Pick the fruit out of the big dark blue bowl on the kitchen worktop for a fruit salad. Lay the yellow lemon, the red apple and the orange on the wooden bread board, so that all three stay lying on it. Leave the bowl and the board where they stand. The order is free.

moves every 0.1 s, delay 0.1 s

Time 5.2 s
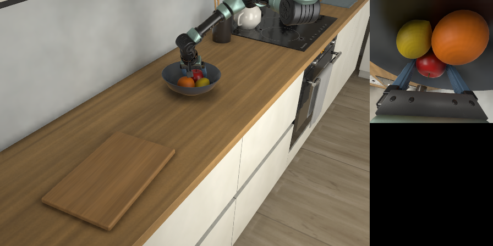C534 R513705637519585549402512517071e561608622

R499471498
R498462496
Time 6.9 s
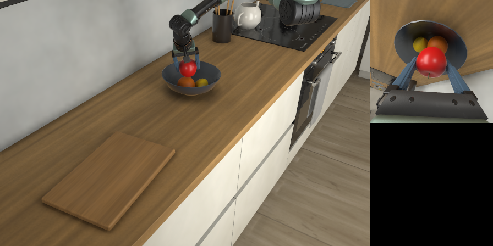C534 R501684609509590544401514492071e552597618

R479502449495484500500e476509486
R479502449495483500500
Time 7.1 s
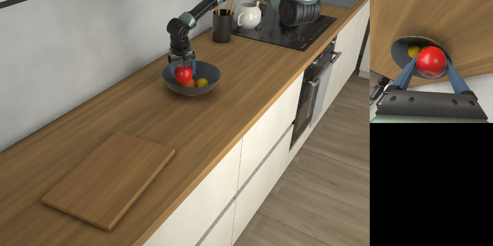C534 R496685598504591541403513480071e547598615

R479502450495483500500
R478502449496483501500
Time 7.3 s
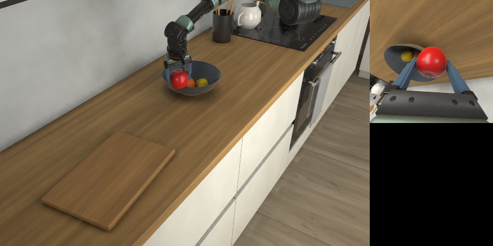C534 R492685587499593538407513466071e541600611

R479502449496483501500
R480501449497483501500
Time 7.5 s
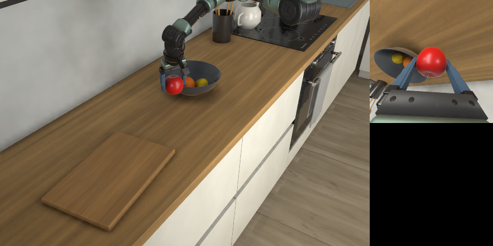C534 R487686575494594534412511454071e536601606

R480501449497483502500
R479501449498482502500
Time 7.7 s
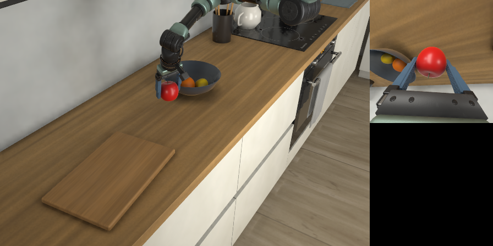C534 R482686564489594531418510443071e530601600

R480502450498482502500e480507473
R480502449498483502500e481507471
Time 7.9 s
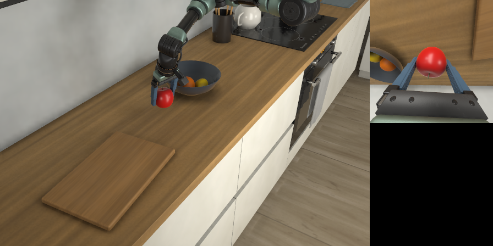C534 R478686553484594528427508432071e525603594

R479501449499483503500e481506467
R479500449500483503500
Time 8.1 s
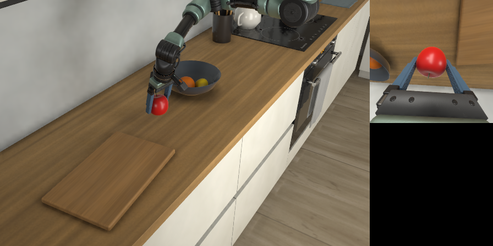C534 R473687542479595525436506423071e521604587

R479501449500483503500
R479501449500483504500
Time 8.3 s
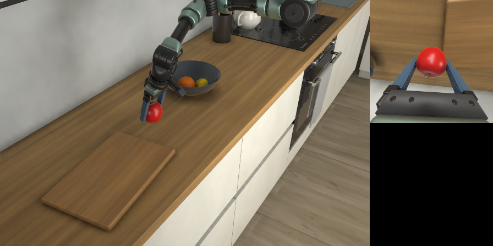C534 R468687530474594522447505415071e517605578

R480500449500483504500
R480500449501483504500
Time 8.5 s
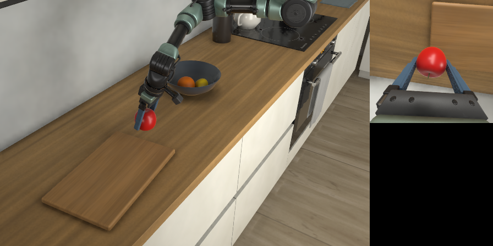C534 R464688519469593519458504409071e515605570

R480500449502483505500
R480500449502483505500
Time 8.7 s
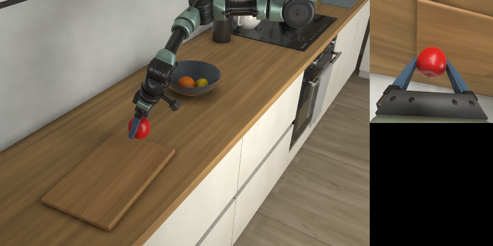C534 R459688508464592515470504405071e513606560

R479500450502483505500
R479501450503483505500
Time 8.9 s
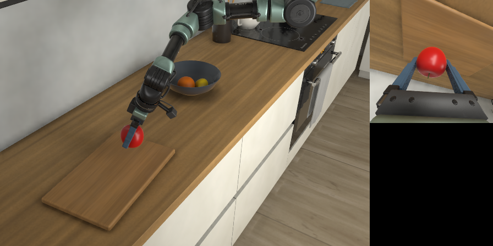C534 R455688496459590512483505402071e512607551

R480502451503484506500
R481506455503485506500
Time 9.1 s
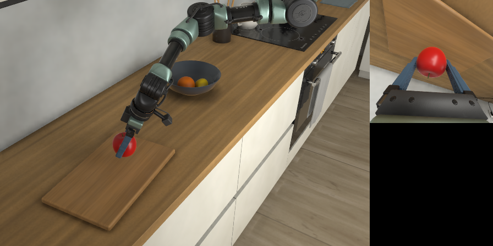C534 R449689483453588508498508400071e513609540

R483511461503487505500
R489514475502492504500
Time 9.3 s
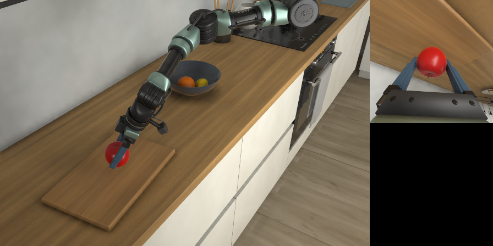C534 R446690476451587506506510401071e516612530

R494513488501496502500
R497508497
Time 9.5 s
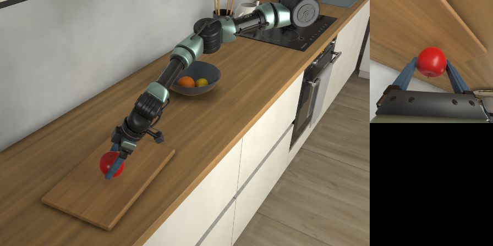C534 R444694471448585504511512401071e518615526

hold
hold
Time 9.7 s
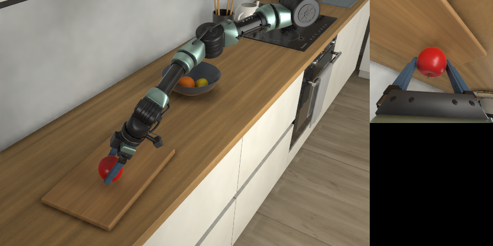C534 R444695471448585504511512401071e518615525

hold
R500510500
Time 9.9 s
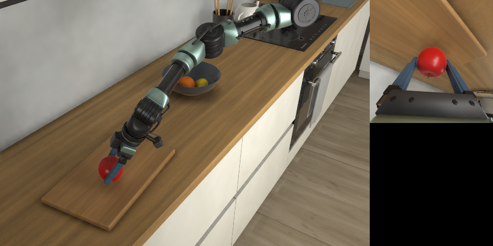C534 R444695471448585504511512401071e518615526

R500520500
R500519500
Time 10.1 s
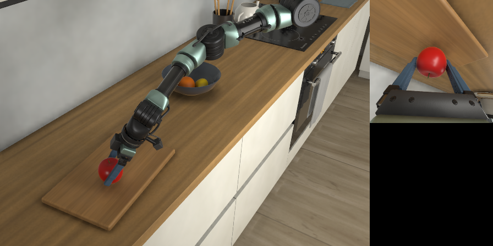C534 R444700471448586504511512401071e520618523

R500512500500500501500
hold
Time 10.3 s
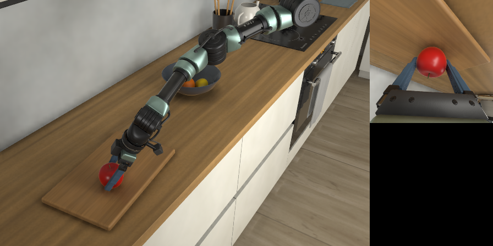C534 R444702471447585504511512401071e521620522

R501502500
hold
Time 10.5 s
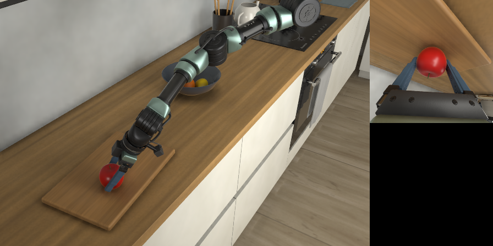C534 R444702471447585504511512401071e521620522

hold
R500502500500500499514
hold
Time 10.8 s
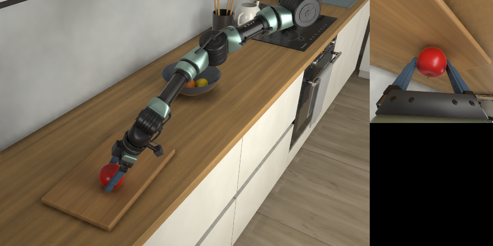C534 R444702471447585504511512401071e521620522

hold
hold
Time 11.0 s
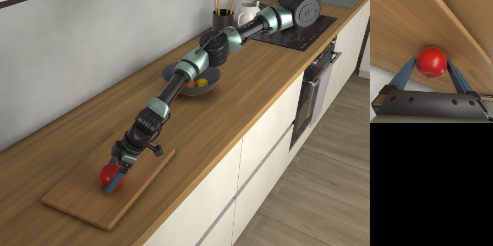C534 R444703471448585505511512401080e521620522

R503495499
R509486499
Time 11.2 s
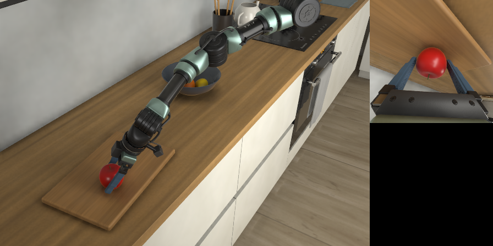C534 R444703471448585504511512401080e521620523

R514476499
R519468501499500500500
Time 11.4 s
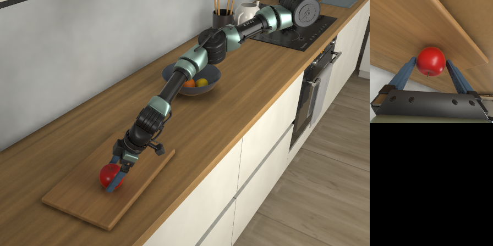C534 R446699470448585504511512401080e518615527

R522467508497503500500
R523472520494508498500e488482540
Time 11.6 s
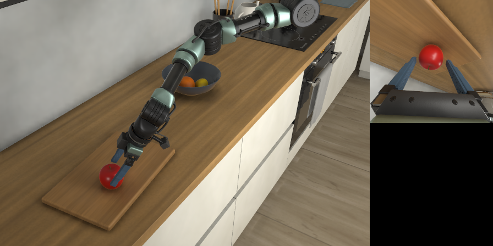C534 R451691471448585503511510401080e515609534

R520482529492512497500
R514492534490514497500
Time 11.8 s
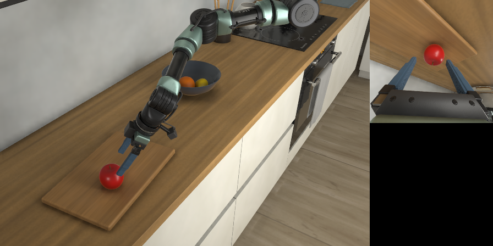C534 R456686476449586502503505400080e513607544

R511498536490515497500
R511499537490515496500
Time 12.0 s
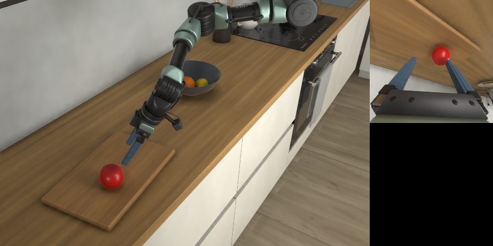C534 R459684483451587501493497400080e512606554

R511500537489515496500
R511500537489515496500
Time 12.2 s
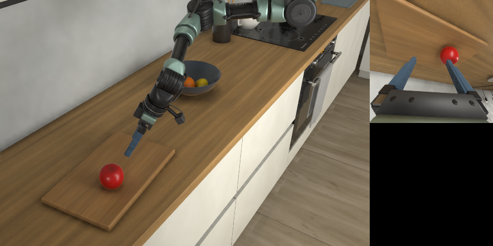C534 R461684492453588500481490402080e513606564

R511500537490515496500
R511500537491516496500
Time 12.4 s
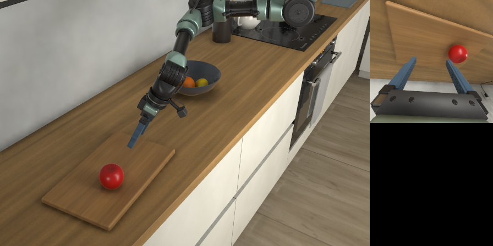C534 R464684500455589497470482406080e516607573

R511500537491516496500
R511500537491515496500
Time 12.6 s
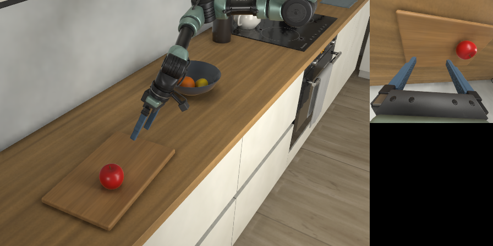C534 R466684508457590496458476412080e519608582

R512499537491515495500
R512499536491516495500
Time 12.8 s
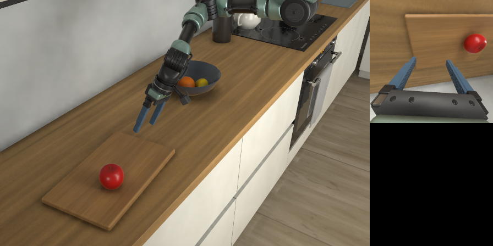C534 R469684518460591494445471422080e523608590

R512499536492516495500e524507534
R512499537492515495500
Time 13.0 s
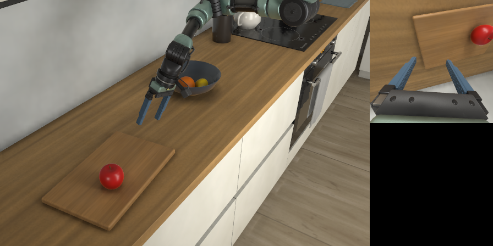C534 R472683526462592493435468431080e529610598

R511499537492515495500
R511499537492516495500
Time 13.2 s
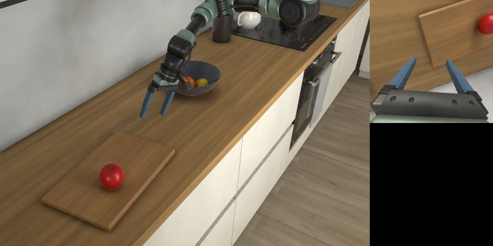C534 R474683532464593491428467439080e535611605

R512500536492516495500
R511500536493516495500
